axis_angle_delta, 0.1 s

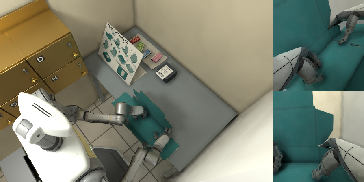R 536 -124 834, 41 60 -69, 91 -22 35, 73, tips 13 15 135, 24 105 135, 6 105 135, -12 105 131. L 492 36 819, -1 -7 -100, -94 33 -2, 26, tips 15 -29 135, 25 -72 136, 6 -71 136, -11 -72 131. Base. Camera 184 -332 2146, 29 37 -89, 76 -64 -2

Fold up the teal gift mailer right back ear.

right position: -0.2 0.3 -1.2; rotation: -0.97 -0.25 -0.03 0.8; gripper: 10.4; thumb: -0.6 -2.7 -0.5; index: 0.1 -0.7 0.1; middle: 0.0 -0.3 0.0; ring: 0.0 -0.3 0.0
left position: -0.1 0.2 -1.7; rotation: -0.07 0.52 0.85 0.4; gripper: 1.1; thumb: 0.1 -0.6 -0.1; index: 0.0 0.0 0.0; middle: -0.1 0.0 0.2; ring: 0.0 0.0 0.0
base: 0.0 0.0 0.0
